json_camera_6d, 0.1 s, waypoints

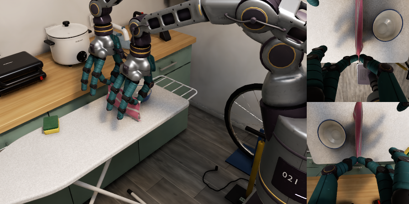R -214 -109 1414, 4 86 50, -72 37 -59, 0, tips 0 -17 230, 37 124 232, 0 9 232, -37 125 232. L -74 -12 1291, -9 79 61, 72 -37 58, 0, tips 0 18 232, 37 -123 233, 0 -9 232, -37 -123 233. Camera 1709, -2 -83 -56
{"right": {"position": [-0.214, -0.109, 1.414], "rotation": [0.695, 0.340, -0.634, -0.718, 0.373, -0.588], "gripper": 0.000, "thumb": [0.000, -0.017, 0.230], "index": [0.037, 0.124, 0.232], "middle": [0.000, 0.009, 0.232], "ring": [-0.037, 0.125, 0.232]}, "left": {"position": [-0.074, -0.012, 1.291], "rotation": [-0.688, -0.491, 0.535, 0.721, -0.373, 0.585], "gripper": 0.000, "thumb": [0.000, 0.018, 0.232], "index": [0.037, -0.123, 0.233], "middle": [0.000, -0.009, 0.232], "ring": [-0.037, -0.123, 0.233]}}

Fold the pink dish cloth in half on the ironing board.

{"right": {"position": [-0.214, -0.109, 1.414], "rotation": [0.695, 0.347, -0.629, -0.718, 0.363, -0.594], "gripper": 0.000, "thumb": [0.000, 0.004, 0.220], "index": [0.037, 0.125, 0.232], "middle": [0.000, -0.023, 0.214], "ring": [-0.037, 0.124, 0.232]}, "left": {"position": [-0.074, -0.012, 1.291], "rotation": [-0.685, -0.494, 0.535, 0.722, -0.366, 0.587], "gripper": 0.000, "thumb": [0.000, 0.004, 0.226], "index": [0.037, -0.124, 0.232], "middle": [0.000, 0.005, 0.226], "ring": [-0.037, -0.124, 0.233]}}
